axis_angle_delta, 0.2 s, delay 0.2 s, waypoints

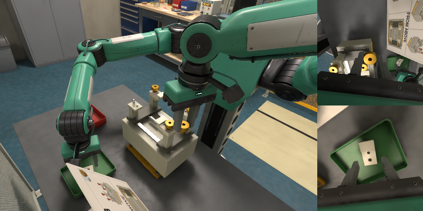R 656 -138 52, 0 0 -100, 93 -36 0, 51. L 482 112 329, 0 0 -100, 95 -31 0, 29. Base. Camera 772 279 631, -59 -52 -61, -70 71 7

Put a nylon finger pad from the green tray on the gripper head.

right position: -0.1 0.4 -2.6; rotation: -0.01 -0.98 0.20 0.1; gripper: 4.6
left position: 0.0 0.0 0.0; rotation: 0.12 -0.01 -0.99 0.4; gripper: 0.0
base: 0.0 -0.1 0.0
